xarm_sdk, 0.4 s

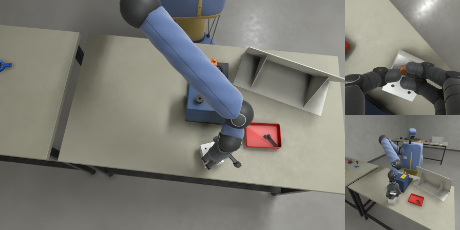R 925 75 76, 1 0 -100, 55 -84 1, 1, tips 0 -13 158, 15 15 161, -15 6 158. Base. Camera 1124 -106 1192, -32 0 -95, 3 100 -1
arm.set_servo_cartesian([925.4, 75.1, 75.8, 179.7, -0.5, 33.1])
arm.set_gripper_position(7)
arm.move_thumb(0.0, -13.2, 158.4)
arm.move_index(15.2, 14.5, 160.6)
arm.move_middle(-15.2, 6.5, 158.3)
base.move(0.0, 0.0, 0.0)

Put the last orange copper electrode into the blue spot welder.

arm.set_servo_cartesian([925.3, 74.9, 93.8, 179.7, -0.4, 33.1])
arm.set_gripper_position(0)
arm.move_thumb(0.0, -12.1, 157.4)
arm.move_index(15.2, 9.6, 158.6)
arm.move_middle(-15.2, 7.5, 159.3)
base.move(0.0, 0.2, 0.0)
